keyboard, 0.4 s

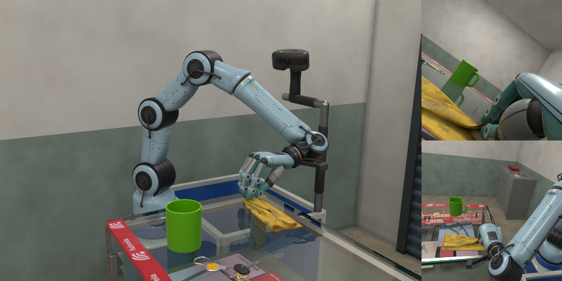R 111 439 1132, -55 76 -34, -65 -64 -40, 0, tips 18 47 149, 26 63 150, 5 59 150, -15 58 145, -32 60 130. Camera 1370, 0 25 97, 100 0 0

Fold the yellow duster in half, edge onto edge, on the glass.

> a31 r13 s21 q1
